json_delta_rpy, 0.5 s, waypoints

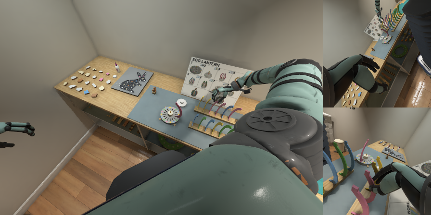R 304 -545 157, -25 35 -90, 77 64 4, 13, tips 13 27 105, 18 53 105, 3 53 105. L 383 365 334, 0 -2 -100, -34 94 -2, 46, tips 12 -10 104, 18 -69 106, 3 -69 106. Base. Head -25 55. Camera 58 -31 710, 52 -24 -82, -42 -91 0

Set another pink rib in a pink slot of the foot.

{"right": {"position": {"x": -2.0, "y": 2.4, "z": -6.3}, "rotation": {"roll": -0.2, "pitch": -0.1, "yaw": 0.1}, "grip": 0.00, "thumb": {"thumb_x": 0.0, "thumb_y": 8.3, "thumb_z": -0.3}, "index": {"index_x": 0.0, "index_y": -8.4, "index_z": 0.1}, "middle": {"middle_x": 0.0, "middle_y": -8.2, "middle_z": 0.1}}, "left": {"position": {"x": 0.0, "y": -0.1, "z": 0.1}, "rotation": {"roll": 0.1, "pitch": 0.0, "yaw": 0.0}, "thumb": {"thumb_x": 0.2, "thumb_y": 0.5, "thumb_z": 0.0}, "index": {"index_x": 0.0, "index_y": -0.2, "index_z": 0.0}, "middle": {"middle_x": 0.0, "middle_y": -0.1, "middle_z": 0.0}}}
